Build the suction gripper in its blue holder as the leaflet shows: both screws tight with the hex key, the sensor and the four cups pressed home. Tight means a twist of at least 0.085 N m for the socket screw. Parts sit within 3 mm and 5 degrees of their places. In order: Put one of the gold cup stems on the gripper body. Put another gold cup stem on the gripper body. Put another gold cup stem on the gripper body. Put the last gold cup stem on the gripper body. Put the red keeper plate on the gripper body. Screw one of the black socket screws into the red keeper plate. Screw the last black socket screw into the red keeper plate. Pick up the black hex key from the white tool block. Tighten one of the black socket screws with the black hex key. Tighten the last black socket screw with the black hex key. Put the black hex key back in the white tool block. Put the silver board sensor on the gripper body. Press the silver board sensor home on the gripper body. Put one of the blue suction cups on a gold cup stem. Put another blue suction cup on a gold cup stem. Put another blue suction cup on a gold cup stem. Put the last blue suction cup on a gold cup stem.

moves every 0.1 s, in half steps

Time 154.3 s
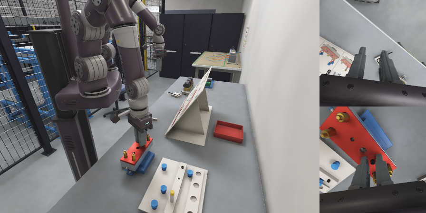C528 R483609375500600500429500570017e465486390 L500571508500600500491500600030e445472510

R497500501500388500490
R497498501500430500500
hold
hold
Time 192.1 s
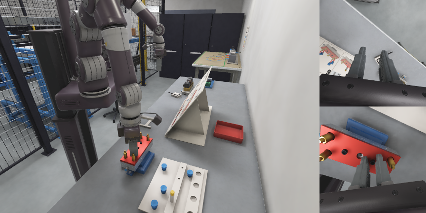C528 R478609362500600500530500405017e461487382 L500571508500600500491500600030e445472510

R497498501500382500500
R499500502500380500500
R499500502500380500500
R497498501500382500500
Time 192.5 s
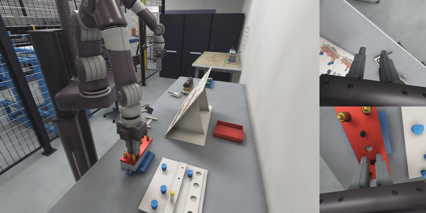C528 R478609362500600500593500464017e461487382 L500571508500600500491500600030e445472510

R497498501500382500500
R499498502500382500500
R499498502500382500500
R497498501500382500500
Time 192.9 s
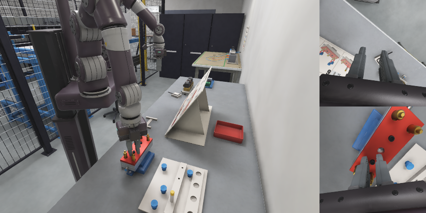C528 R478609362500600500587500549017e461487382 L500571508500600500491500600030e445472510

R497498501500382500500
R497498501500382500500
R499498502500380500500
R499498502499380502500
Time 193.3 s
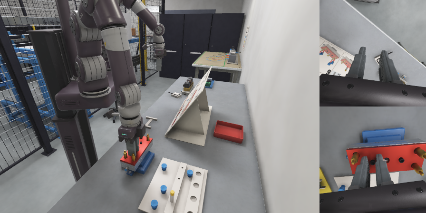C528 R478609362500600500517500599017e460487382 L500571508500600500491500600030e445472510

R499498502499382502500
R497498501500382500500
R498498499500382500500
R497498501500382500500
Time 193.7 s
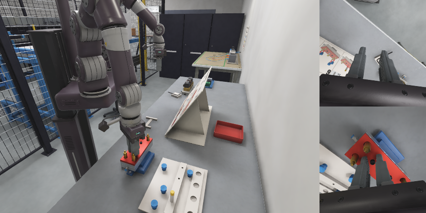C528 R478609362500600500434500575017e461487382 L500571508500600500491500600030e445472510

R499498502500408500490
R499498502498456499500
hold
R497498501500500500500
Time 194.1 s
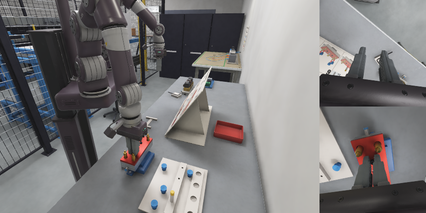C528 R478609362500600499409500541009e461487382 L500571508500600500491500600030e445472510

R497500501501526498500
R497500501501574498500
R497500501500608500500
R497500501500618500500
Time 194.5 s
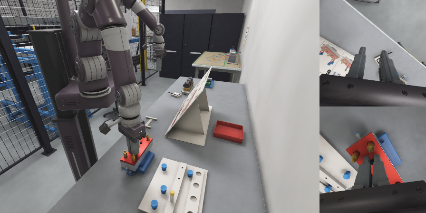C528 R478609362500600500429501571009e461487382 L500571508500600500491500600030e445472510

R497500501500620500500
R497500501500620500500
R499500502500618500500
R499500502501618498500
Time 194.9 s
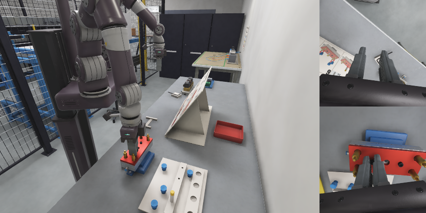C528 R478609362500600499521501598009e461487382 L500571508500600500491500600030e445472510

R499500502501618498500
R497500501500618500500
R497500501500618500500
R499500502501618498500
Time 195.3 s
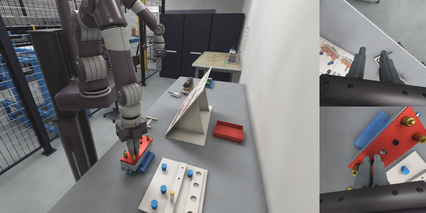C528 R478609362500600499589501545009e460487382 L500571508500600500491500600030e445472510

R499500502501620498500
R497500501500620500500
R498500499500618500500
R497500501500618500500
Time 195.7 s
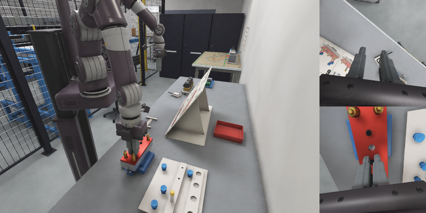C528 R478609362500600500595500469009e460487382 L500571508500600500491500600030e445472510

R497500501500618500500
R497500501498618499500
R497500501498618499500
R497500501500618500500
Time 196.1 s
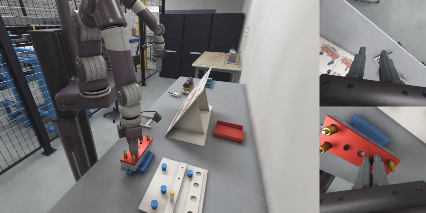C528 R478609362500600500526500403009e460487382 L500571508500600500491500600030e445472510

R497500501500592500500
R497500501500546500500
hold
hold
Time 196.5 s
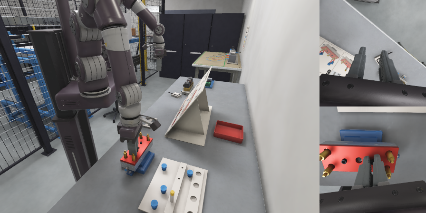C528 R478609362500600500483500401009e460487382 L500571508500600500491500600030e445472510

R497500501498498499510 L500504504500490500494
R497498501 L504510511500478500500
R497486501 L511522518500460500500
R499470502500498500500 L518532524500444500500
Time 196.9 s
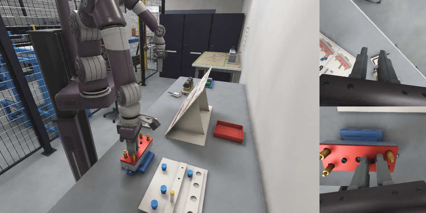C528 R477608362500600500484500401019e460486383 L501574510499600500474500597024e447473510

R499448506500494500500 L520538529500434500500
R501434512500488500511 L522540532501428498500
R502442523500474500500 L522542534501424498500
R504462535502456501500 L523542535501424498500
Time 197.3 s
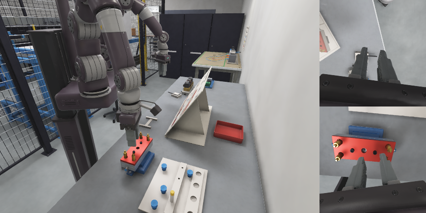C528 R478596365501600499494499400030e454479391 L506583516499600500429499570024e456478513

R506478549502438501500 L524542533501424498500
R508484559502428501500 L525542531501424498500
R508484563500424500500 L524542533501424498500
R507482565500422500500 L522542532501424498500
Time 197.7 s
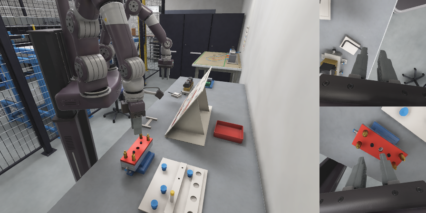C528 R480592376500600499542499409030e452475399 L512592523499600500402499521024e465485517

R507482565502422501500 L522544532501424498500
R510482564502422501500 L522544532501424498500
R510482564503422499500 L522544532501426498500
R509480566503422499500 L521540530501428498500
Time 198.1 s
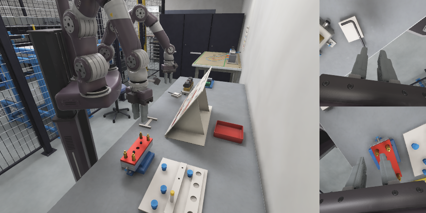C528 R482589390500600499585499447030e449472407 L517602530499600499406499465024e472493522

R509480566502422501500e490488526 L519534526501436498500
R508482568502422501500 L514528522501448498500
R510482569504422502500 L510520516503462499500
R511480567504422502500 L507514510503474499500
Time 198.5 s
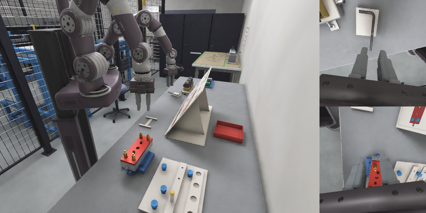C528 R485585404500600498600500502030e446470413 L521609535499600500428499431024e477498525

R510478569503422499500 L503506503501488498500
R507478570503422499500
R504476568504422502500 L498496499500500500500
R502474567504422502500
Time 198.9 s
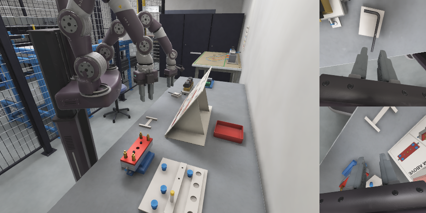C528 R486581417500600498586501551030e443469418 L521610536500600500432500427024e478499525

R504474568502422501500
R504474568502422501500
R499474568504420502500
R497472569504422502500
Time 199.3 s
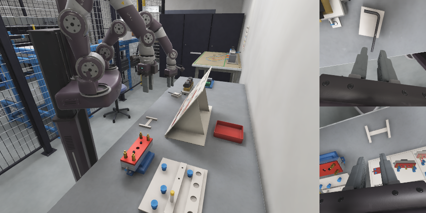C528 R487575433500600499538501593030e441468420 L521610536500600500432500427024e478499525

R496472566502422501500
R497474565502424501500
R496478556504436502500
R497482545504448502500
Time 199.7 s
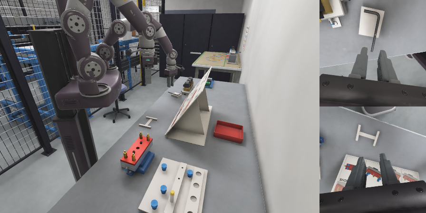C528 R487569446500600499485501599030e440467422 L521610536500600500432500427024e478499525

R496486531502462501500
R499490522502474501500
R498494510502486501500
hold
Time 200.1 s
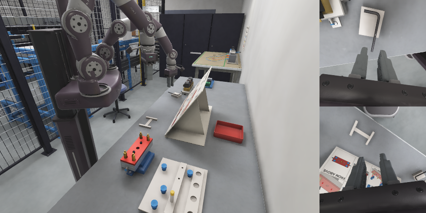C528 R487567451500600499465500594030e440467423 L521610536500600500432500427024e478499525

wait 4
R496500498
L499498497
hold
hold
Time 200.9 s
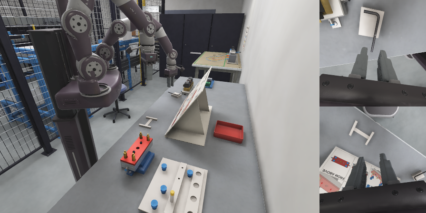C528 R487567451500600500465500594030e440467423 L521610536500600500432500427024e478499525

hold
L496508500
L496522500
L497538501
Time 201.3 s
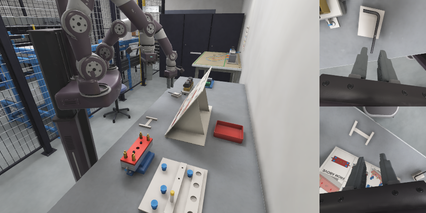C528 R487567451500600500465500594030e440467423 L521613536500600500432500427024e479501525

L498548499
L498546499
L498538499
L496528500
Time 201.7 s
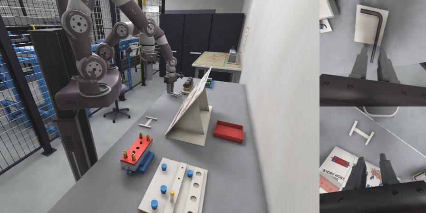C528 R487567451500600500465500594030e440467423 L521623536499600500432499427024e482508526

L496520498
hold
L498500499501500498500
L498498499
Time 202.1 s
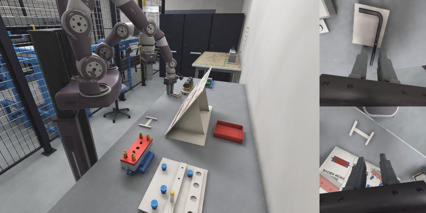C528 R487567451500600500465500594030e440467423 L521625536500600500432500427024e483510526

L498498499500500500476
hold
hold
hold
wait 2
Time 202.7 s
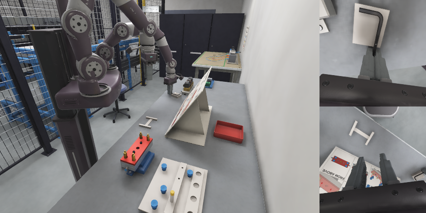C528 R487567451500600500465500594030e440467423 L521625536500600500432500427005e483510526

L498484499
L498464499
L500436500499500497500
L503414503500498496500
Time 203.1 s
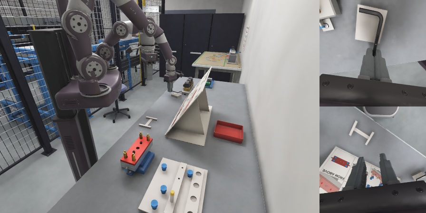C528 R487567451500600500465500594030e440467423 L521617536501600500432501427005e480504526

L517406515502490486500
L531412528505482476500
L544420538508476464500
L550426543509474458500
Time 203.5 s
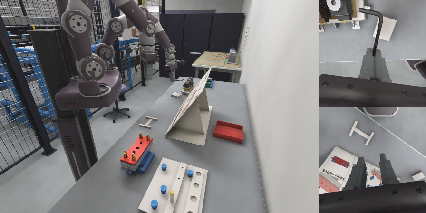C528 R487567451500600500465500594030e440467423 L527599541518598504442514419005e471492526

L542436533509480458500
L526446521508490464500
L506454507512496466500
L487462499512498466500
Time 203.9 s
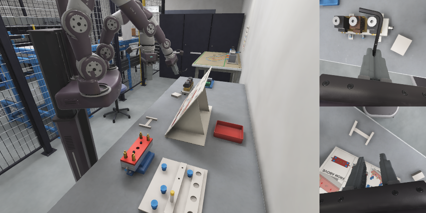C528 R487567451499600500465500594030e440467423 L534587547544589513458534416005e463485525

L466486488508500473500
Re500502500 L451508482507504479500e480486495
L450524470506518483500
L453530454501534483500
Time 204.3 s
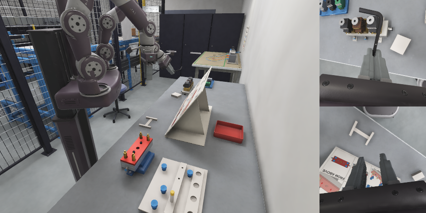C528 R487567451500600500465500594030e440467423 L525587543560578516460546421005e457482523

L450536422492548485500
R497498501500500500494 L442538392479556488500
R497494507506500501500 L430532375468556494500
R495490520514500504500 L422522373459554499500
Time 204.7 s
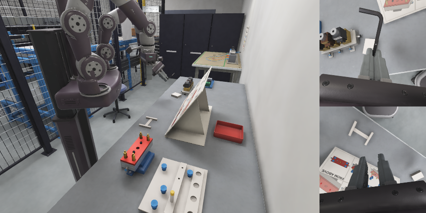C528 R486567452499600502465498594024e440467423 L513595522567572482437542434005e459486527

R491482542526500510500e504490500 L414512376454550503500e512516521
R487474562539500516500 L407502382453548507500
R487470567543500516500 L404490394452544509500
R489474566542498515500e503504499 L408480409453538511500e530528536
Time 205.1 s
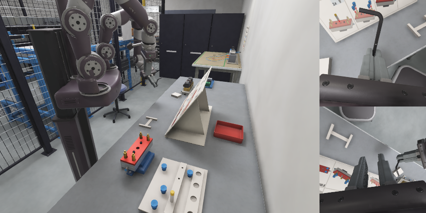C528 R484562464490596525466473590024e441466423 L494595497551561440416519449005e462491532

R489494557533498511500 L421476428459530512500
R488514545523500508500 L436478448467524509500
R491522529 L454484466477516507500
R493520515 L473490478487510505500
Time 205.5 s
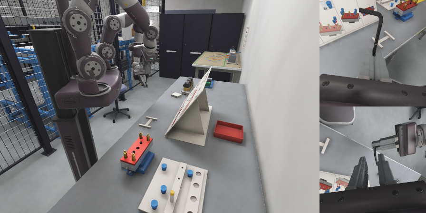C528 R483564474484590541468456584024e445468425 L480591485535547419408502462005e466495536

R493510506 L487496490
L495500497497502501500
L498500499
hold
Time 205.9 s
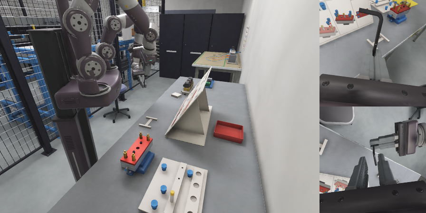C528 R482565475484590541468456584024e445468425 L478590484532544416407500464005e467496537

R500502500e495510497 Le490498493
R497510505e501514503
R493516510e507508508
R491524515e517504515
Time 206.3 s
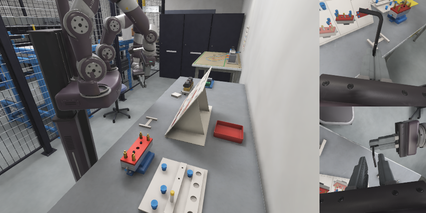C528 R482567476484590541468456584024e446470426 L478590484532545417407500464005e465496536

R490532517e522508519
R492534516e522510519
R491532514500500500500e518512517
R493526510e515510516
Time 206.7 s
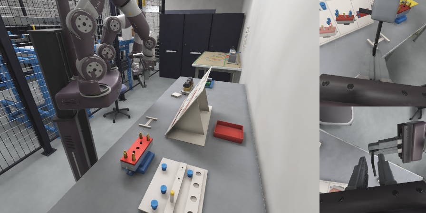C528 R480575480484590541468456584024e450472430 L478590484532545417407500464005e466496536

R494518508e510508511
Re505504504
hold
hold
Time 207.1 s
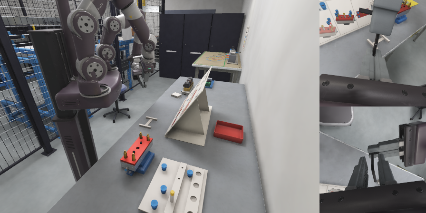C528 R479577481484590541468456584024e452473432 L478590484532545417407500464005e465496536

R498500499500500500476
R498500499
hold
hold
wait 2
